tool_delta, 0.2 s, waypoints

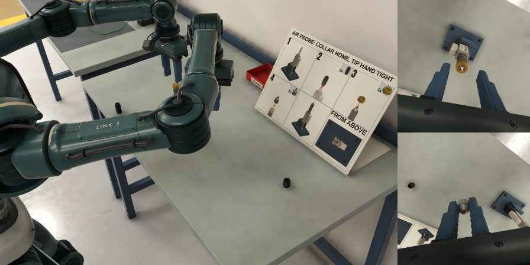R -10 592 853, 0 100 0, -97 0 24, 18. L -122 621 1062, -1 100 0, -66 0 75, 43. Base. Camera 850, -4 62 78, 100 7 0

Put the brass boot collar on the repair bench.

R500500500500499500483 L496498507500499500496
